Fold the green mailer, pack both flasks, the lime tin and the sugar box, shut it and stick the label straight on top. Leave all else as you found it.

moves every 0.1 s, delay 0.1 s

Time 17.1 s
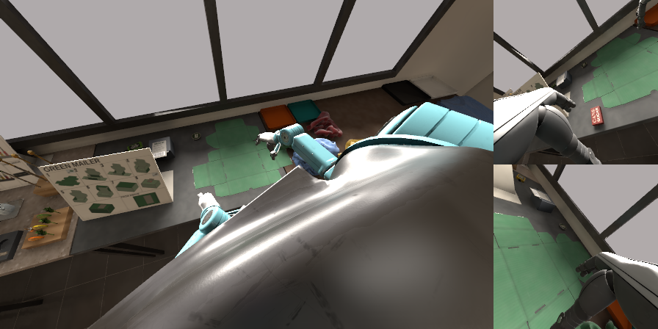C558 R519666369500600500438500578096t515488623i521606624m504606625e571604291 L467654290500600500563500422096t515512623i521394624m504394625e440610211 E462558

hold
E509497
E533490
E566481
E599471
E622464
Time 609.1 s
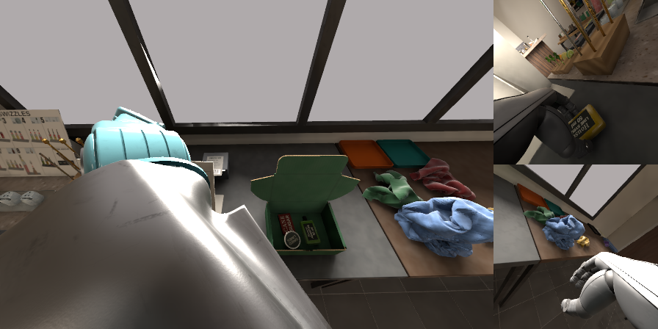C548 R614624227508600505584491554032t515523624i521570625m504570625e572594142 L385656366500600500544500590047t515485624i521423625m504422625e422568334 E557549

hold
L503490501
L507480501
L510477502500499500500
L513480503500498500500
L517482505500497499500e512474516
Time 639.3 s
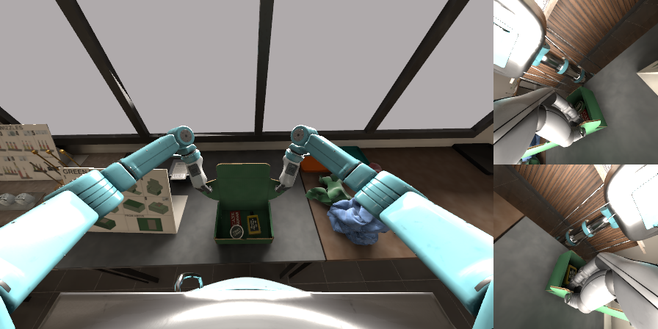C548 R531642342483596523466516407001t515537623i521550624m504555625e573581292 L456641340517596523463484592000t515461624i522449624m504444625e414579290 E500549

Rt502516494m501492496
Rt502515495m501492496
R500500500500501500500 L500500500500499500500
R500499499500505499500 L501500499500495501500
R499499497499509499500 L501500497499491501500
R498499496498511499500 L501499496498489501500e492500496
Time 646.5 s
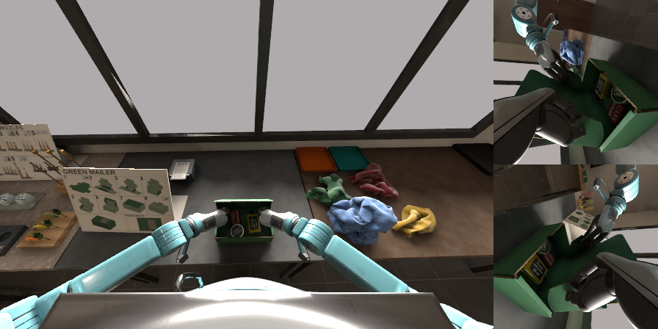C548 R517652316502572569402489515000t515537624i521550624m505551624e592608232 L471652316496572569402511482000t516461623i522448625m504447624e396604233 E500549

R501509495509499499500 L499510495509501501500
R500510495509499499500 L499511495509501502500
R501511495509498498500 L499511496509501502500
R502510496509498498500 L499511497508502502500
R501510496508498498500 L499510497508502503500
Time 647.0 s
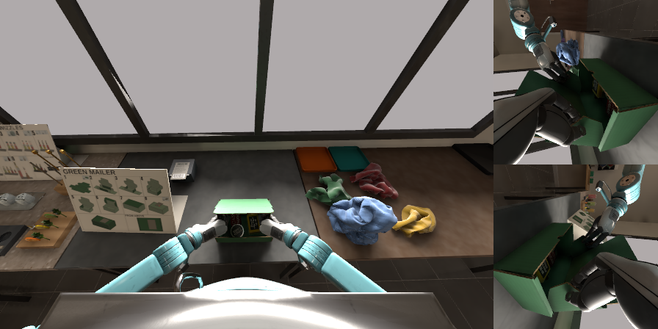C548 R518657314501560580401489510000t515537624i521550624m505551624e589609225 L470656313496560580402512486000t516461623i522448625m504447624e401607224 E500549

R501510496508498498500 L499511496508502503500
R501510496508498497500 L499510497509502503500
R501509496508498497500 L499510497508502502500
R500506498505498499500
L500503499501500501500
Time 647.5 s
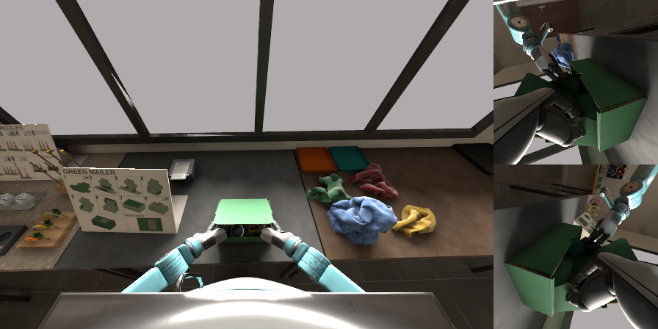C548 R519661313501548588400492505000t515537624i521550624m505551624e586610220 L469660312497548588401509491000t516461623i522448625m504447624e406609217 E500549

R500500500500500500500
L500501500500500500500
L500500500
hold
hold
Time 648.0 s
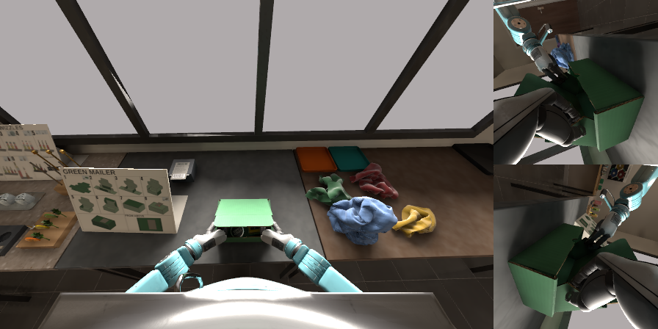C548 R519661312500547588400492504000t515537624i521550624m505551624e585610220 L469661312497547588401509492000t516461623i522448625m504447624e407609217 E500549

R500500500500499499500t501508497i500495498m500499499 L500501500500501501500t500491497i499505498m500502500
R500500500500499498500t499500500i500499500m500499500 L499501500500501502500t500499500i500500501m500501500
R501500500500498497500t500499500i500501500m500501500 L499500500500502503500t500501500i500499500m500499500
R501500500500498497500t500499500i500502500m500502500 L498500500500502503500t500501500i500498500m500498500
R501501500500498498500t500499500i500503500m500503500 L499500501500502502500t500502499i500498499m500497499
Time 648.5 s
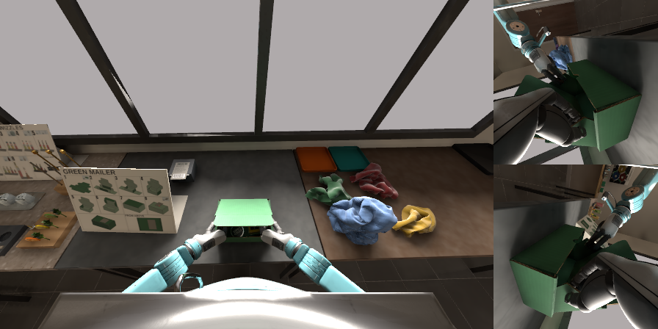C548 R519661312500547588400495502001t515535624i521551624m505552625e586610221 L469661312497547588400505494001t515463624i522447625m504446624e405608218 E500549

Rt500498499i500503500m500504500 Li500497500m500497500
Rt501492500i500511501m500511501 Lt501509500i500489501m500491501
Rt501488500i500514501m500513501 Lt501513500i500488500m500489501
Rt501488500 Lt501513501i500490501
R500495494499500500500t500496500m499506500 L500496494499500500500t500505500m500495500
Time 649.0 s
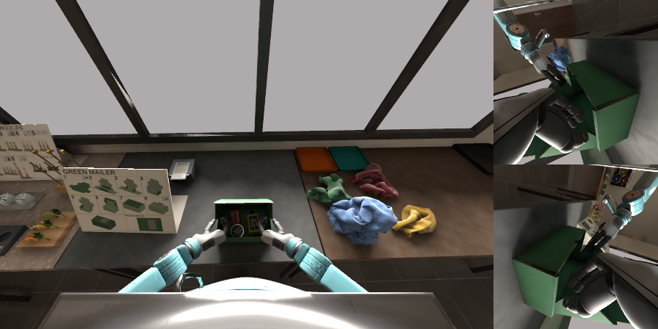C548 R519661312499547588400496501023t515526624i521563625m505564625e588610222 L469661312498547588400504495022t516473624i522436625m504436625e404608219 E500549

R501488484498500499500t500502500i500503500 L499489483498500501500t500500501i499497500
R505485478498499499500 L497485477498501501500t500497501
R510486478498499499500 L492485478498501501500
R517489483498500499500 L484489485498501500500t499499500
R525493490498500500500 L475493492498500500500
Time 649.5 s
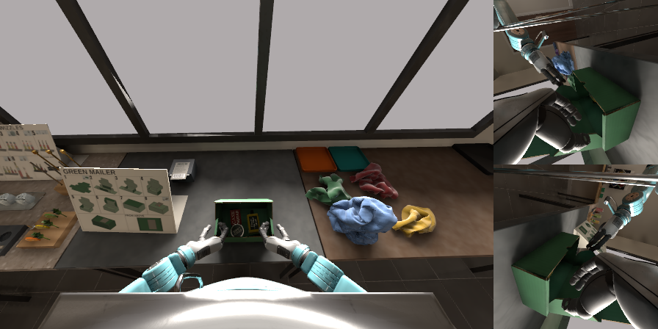C548 R523655303499550587400498500027t515525624i521568625m504568625e595605215 L465655302498550586400503496027t516475625i521432625m504433625e396602213 E500549

R531496496498500500500 L469496496
R534497500 L466498496499500500500
R534498499499500500500 L466498497499500500500
R534497498499500500500 L467498498498500500500
R526498498499500500500 L475498499
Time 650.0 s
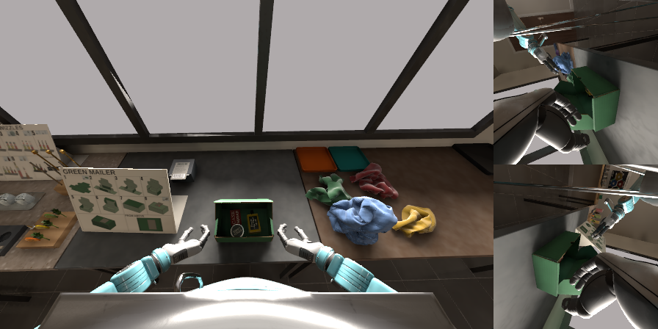C548 R541653301499553585400498500027t515525624i521568625m504568625e609594214 L448653300498553585400503496027t515475625i521432625m504433625e385592211 E500549

R512499499 L488499500
L497500500
hold
hold
R500494503493498502500t500494500i500506500m500506500 L501498514494500500500t500505500i500494501m500493501
R500488506487497504500t500493500i500507500m500507500 L500496528487501500500t500511500i500489501m500488501
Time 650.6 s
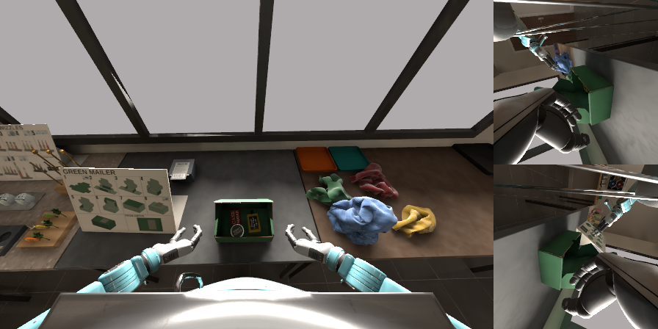C548 R544653301499553585400498500027t515525624i521568625m504568625e611592214 L445653300498553585400503496027t515475625i521432625m504433625e383590211 E500549

R502487509484496505500 L497496534485501501500t500516500i500484500m500483500
R502489509484496505500i500503500 L495497532485501501500t500518500i500483500m500482500e483476562
R503489506486496504500 L496497527486501501500t500519500i500482500m500482500
R502490504488496504500 L497496523487501501500i500488500m500488500
R502491505488497504500 L497496523489501500500e499478542
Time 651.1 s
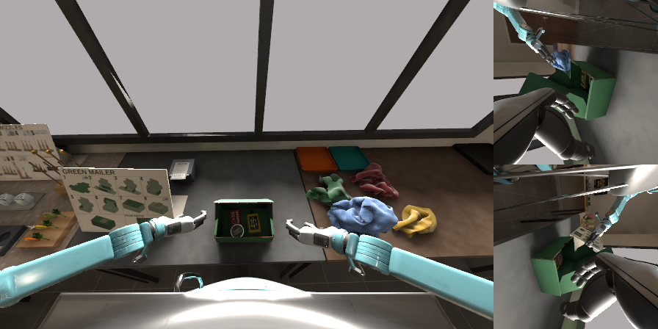C548 R544647304488573567401489495041t515519624i521575625m504575625e624576240 L444651315498573568400501497075t515498625i521408626m504408626e373578246 E500549

R501493505489497503500 L497497522490501500500
R502493504491497502500 L499497518491501500500e503483531
R500494503492498502500 L498497516492501500500
R500494503492498502500 L499497515492501500500
R499493504491498503500 L501499518492500500500e509483529
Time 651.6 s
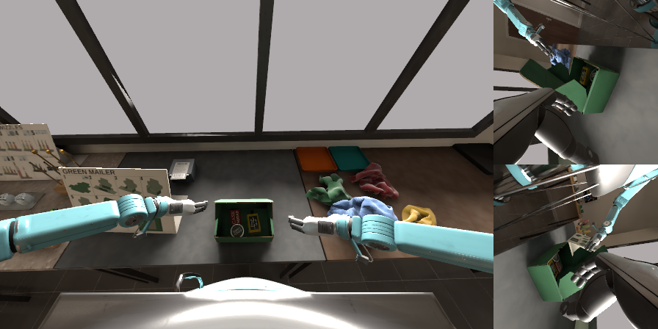C548 R544644305483582554402483493041t515519624i521575625m504575625e626565253 L443651324499583556400500499084t515503625i521404626m504404625e374570259 E500549

R501492506490497503500 L505503519492499500500
R501493506490497503500 L508505520491499500500
R502492507489497503500 L511505522491499500500
R502489508486496504500e484472530 L515506525489499500500
R501487510484496504500e487480521 L518508528488499499500
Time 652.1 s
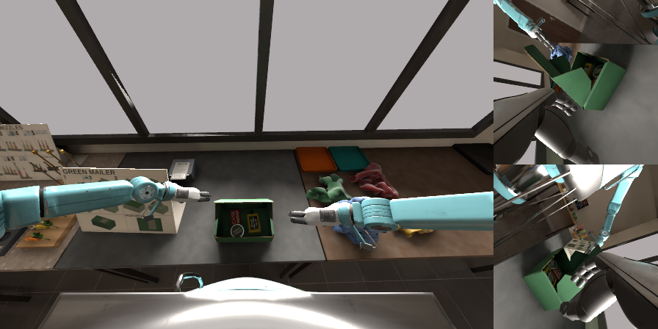C548 R544640307475589538403476493041t515519624i521575625m504575625e621549271 L445652334499590543400500498084t515503625i521404626m504404625e381566273 E500549

R500488510482496503500e487487518 L520509530488498499500
R495485512481497502500 L521509527489498500500
R486481516481499501500 L521509524490498500500
R479478519482500500500 L523510517492498500500
R475479520482500500500e474490524 L529510508495498500500e532506514
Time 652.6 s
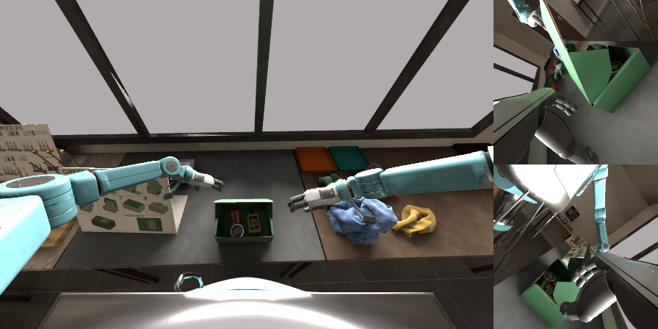C548 R541632313469595508405469496041t515519624i521575625m504575625e612539283 L455657347499597524400500495084t515503625i521404626m504404625e399574286 E500549

R474481519483500500500e474497522 L533510502
R474484518483501500500 L533511500499499500500
R471491517486501500500 L532512500499498500500
R465501513489500500500e476520515 L530512499499498500500
R461508509491500500500e479530512 L524517496
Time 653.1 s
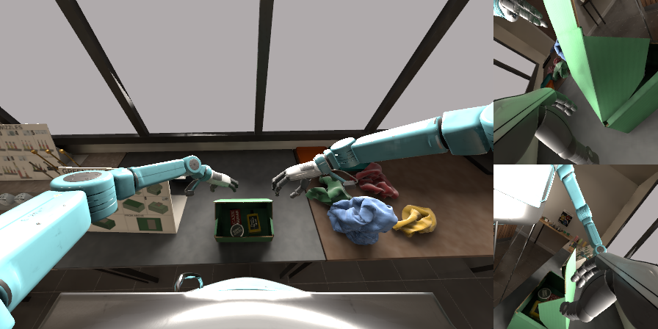C548 R526623322470593477405470505041t515519624i521575625m504575625e594539297 L474663349499598518400500492084t515503625i521404626m504404625e418579292 E500549

R462510507492501500500e477529511 L514524491
R469508505494501500500 L505523490
R483504503 L500513494
R495501501499500501500
R501500500500500501500
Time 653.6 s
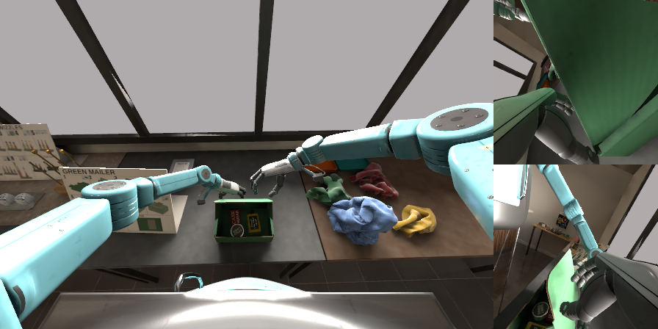C548 R511627324470590467405471509041t515519624i521575625m504575625e586547300 L479672346499599517400500492084t515503625i521404626m504404625e424584290 E500549

hold
hold
hold
L499499501
hold
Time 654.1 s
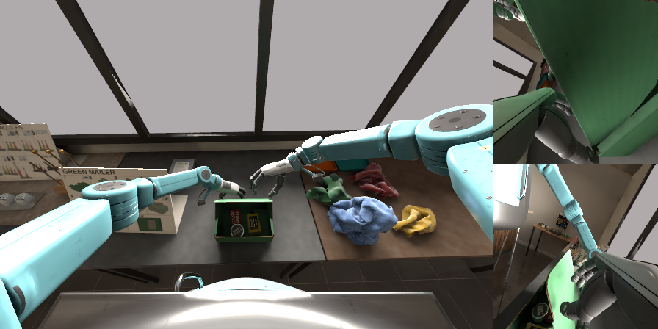C548 R511627324469589467405471509041t515519624i521575625m504575625e586548300 L479672346499598517400500492084t515503625i521404626m504404625e424584290 E500549

hold
hold
Rt507494500i500507500m500507500
Rt506485501i499510501m500510502
Rt506488501i500510500m501510501
Rt505485500i501510500m501511501
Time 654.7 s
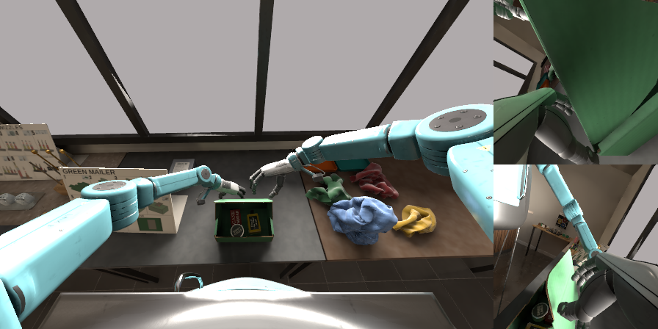C548 R511627324469589467405471509057t521510625i521582626m504582626e585547300 L479672346499598517400500492084t515503625i521404626m504404625e423584290 E500549

Rt505484498i501510499m501511500
Rt505484498i501510499m500511500
Rt505486497i500510498m500511499
Rt505488497i501510498m500511499
Rt505488496i501510498m500511499
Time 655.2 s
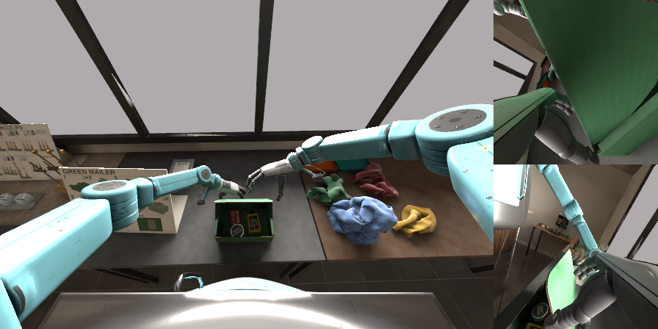C548 R511627324469589467405471509091t527490623i522595625m505597627e585547300 L479672346499598517400500492084t515503625i521404626m504404625e423584290 E500549

Rt505489495i501510497m500511498
Rt507490495i500510497m500511498
Rt506491494i500510496m500511497
Rt503493496i500510496m500511497
Rt505493495i501510495m500511496
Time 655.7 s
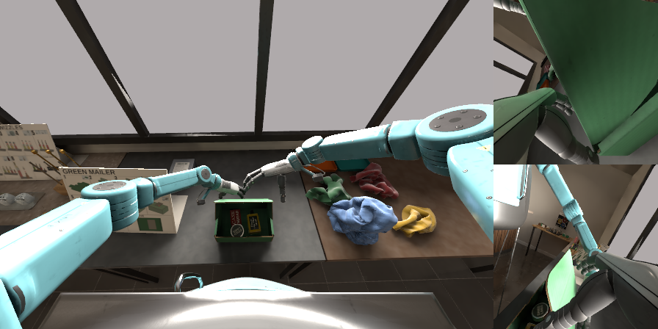C548 R511627324469589467405471509096t537475617i523613620m505616623e585548300 L479672346499598517400500492084t515503625i521404626m504404625e423584290 E500549

Rt504494496i501510495m500510496
Rt506495495i501508495m500510495
Rt506496496m500510495
Rt497497499i500501500m500504499
Rt496498500m500510494
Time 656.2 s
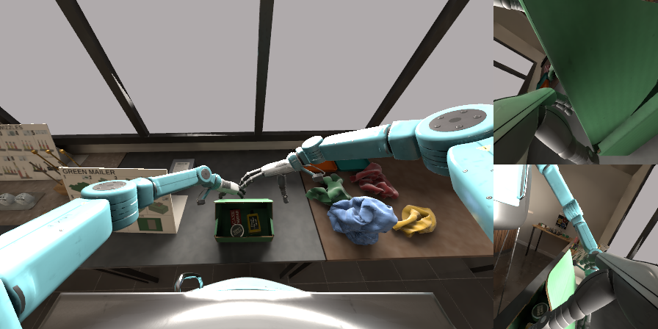C548 R511627324469589467405471509096t545469611i524625613m505632617e585548300 L479672346499598517400500492084t515503625i521404626m504404625e423584290 E500549

Ri500500501m500510494
Ri500503498m500509493
Ri500504498m500506496
Ri500504498m500505497
Rm500503498
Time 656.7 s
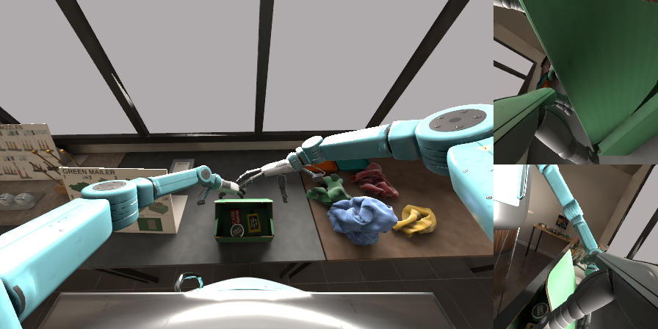C548 R511627324469589467405471509096t540471614i524627612m505642610e585548300 L479672346499598517400500492084t515503625i521404626m504404625e423584290 E500549

Rm500503498
Ri500502499m500503498
hold
Rm500503498
Ri500499500m500503497
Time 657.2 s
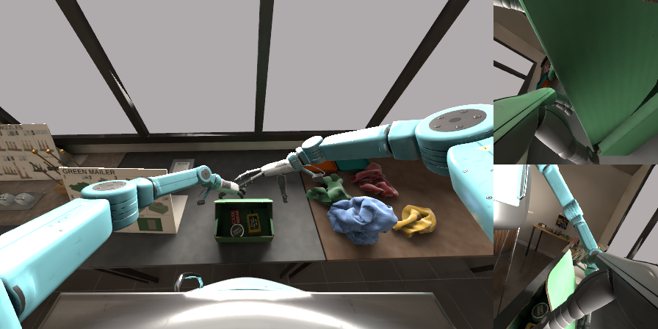C548 R511627324469589467405471509096t540471614i524629611m504648606e585548300 L479672346499598517400500492084t515503625i521404626m504404625e423584290 E500549

Ri500499501m500503497
R500501499m500503497
R500505494e507507496
R499509488500501501500
R499512484500501502500i500501500
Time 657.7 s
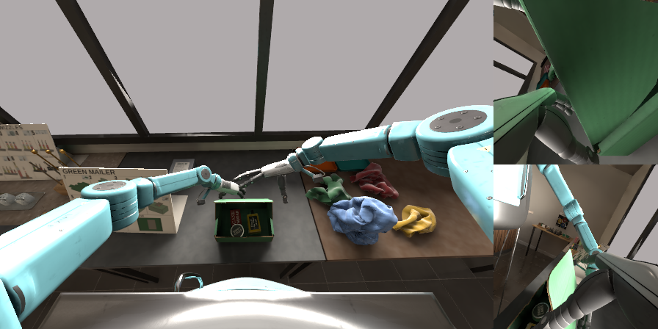C548 R511627323469589467405471509096t540471614i524629611m504653602e587549300 L479672346499599517400500492084t515503625i521404626m504404625e423584290 E500549

R499512485500501503500
R499509490
Ri500502499
hold
hold
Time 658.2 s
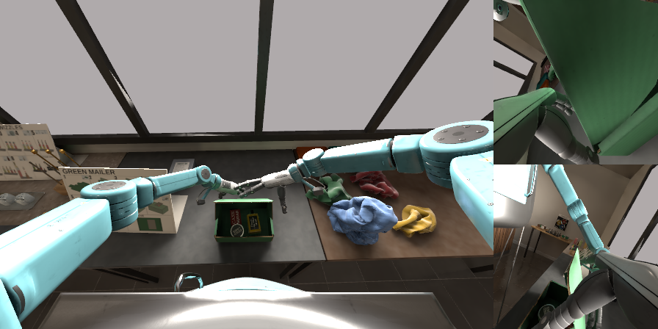C548 R511632318466588467406468510096t540470614i524629611m504653602e590553298 L479672346499598517400500492084t515503625i521404626m504404625e423584290 E500549

R500502496i500499501
R500504492i500499501
R500505489
R500505489
R500506490i500501499
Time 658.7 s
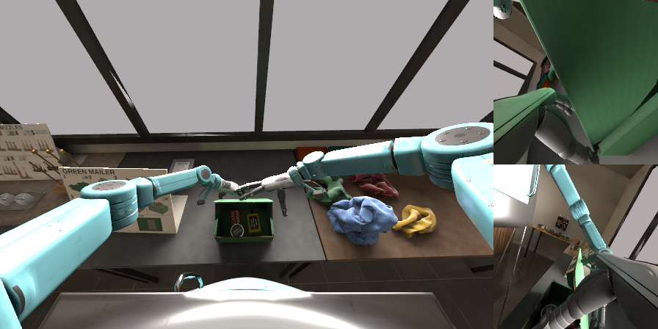C548 R511633315466588467406468510096t540470613i524629611m504653602e591554297 L479672346499598517400500492084t515503625i521404626m504404625e423584290 E500549

R500507491i502503497
R501507490
R501507490i503504497
R500507491502500500500
R500508491503500500500
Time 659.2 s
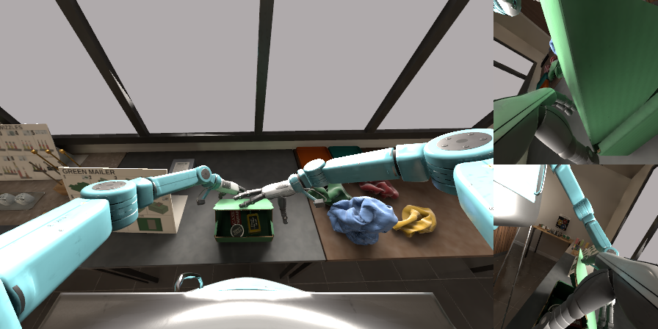C548 R511637309466588468406468510096t540470613i525631610m504653602e593556295 L479672346499598517400500492084t515503625i521404626m504404625e423584290 E500549

R500508491503500500500i501503497
R500508490503499500500
R500509491505499500500i500501499
R500510492506500500500
R500510493508500500500
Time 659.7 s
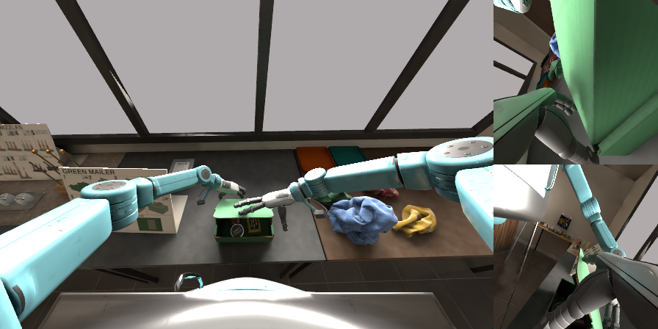C548 R511642305466590474406467508096t540470613i525633608m504653602e596559293 L479672346499599517400500492084t515503625i521404626m504404625e423584290 E500549

R500510494509500500500
R499509496510500500500
R500508497511500499500
R501508498512500499500
R500508498512500500500
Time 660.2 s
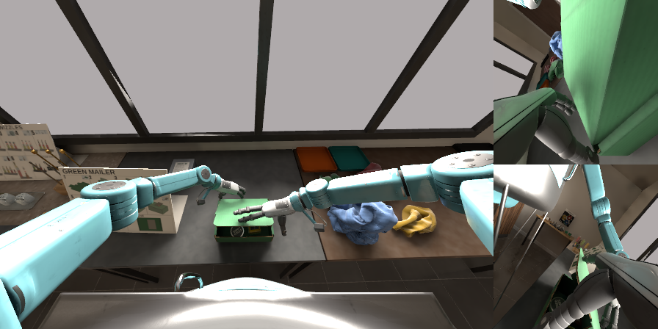C548 R511646303466593488406466503096t540470613i525634607m504653602e599563290 L479672346499598517400500492084t515503625i521404626m504404625e423584290 E500549

R500508499512500500500
R500507501513500500500
R500506502513500500500
R500506502512500499500
R500506502512500499500
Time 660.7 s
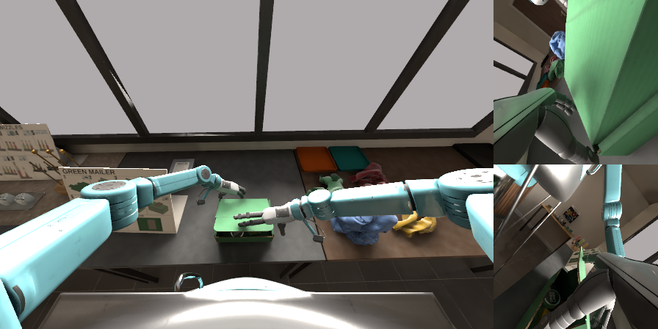C548 R511649304465593510406465495096t540470613i525634607m504653602e603568284 L479672346499598517400500492084t515503625i521404626m504404625e423584290 E500549

R501506503512500500500
R501506503512500500500
R500505503512500500500
hold
R500502501503500500500
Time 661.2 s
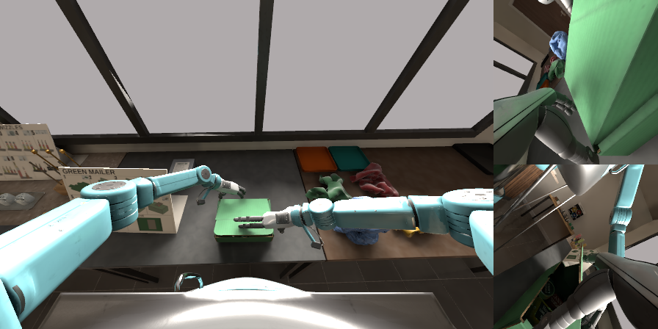C548 R511652306465588530406467487096t540470613i525635607m504653602e605576277 L479672346499598517400500492084t515503625i521404626m504404625e423584290 E500549

hold
hold
R500500500
hold
R500503498
R501506495
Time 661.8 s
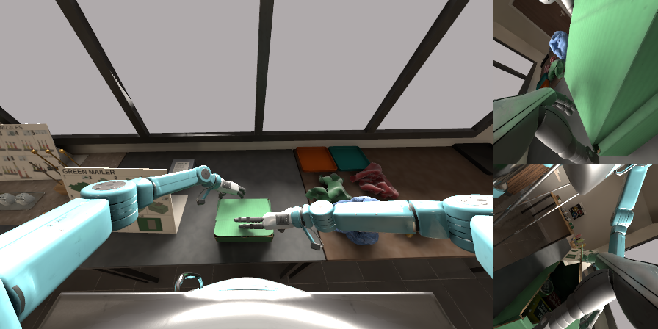C548 R511653306465588531407467487096t540470613i525635607m504653602e605576277 L479672346499598517400500492084t515503625i521404626m504404625e423584290 E500549

R501509493
R501510493
R500510493
R500510493
R500510494
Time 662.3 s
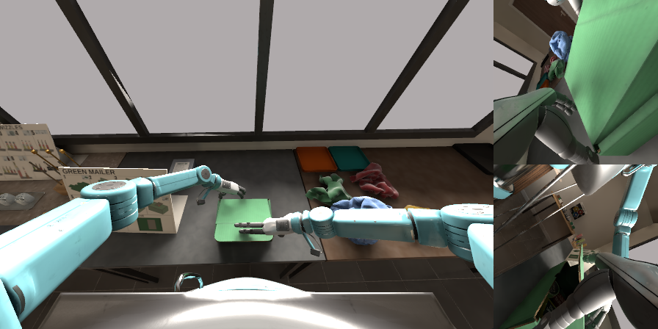C548 R511657303465588532406467487096t540470613i524634607m504653602e605580274 L479672346499598517400500492084t515503625i521404626m504404625e423584290 E500549

R500510495
R500511495
R500511495
R500511495
R500511496501500499500
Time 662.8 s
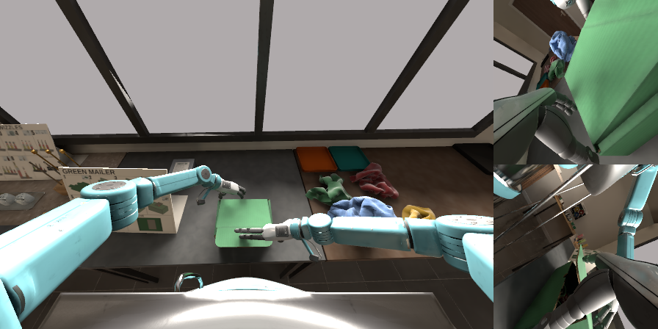C548 R511662300465588531407467487096t540470613i524634607m504653602e604584271 L479672346499598517400500492084t515503625i521404626m504404625e423584290 E500549

R499511496502500499500
R499511496502500500500
R499511497503500500500
R499510498504500500500
R500510499506500500500
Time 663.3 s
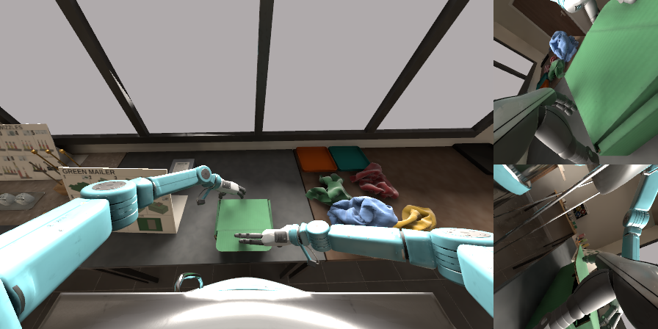C548 R511668299465587535406468486096t540470613i524634607m504653602e602591265 L479672346499598517400500492084t515503625i521404626m504404625e423584290 E500549

R500510500508500499500
R501510501510500499500
R501508502511500500500
R501505503512500500500
R500501505512500500500
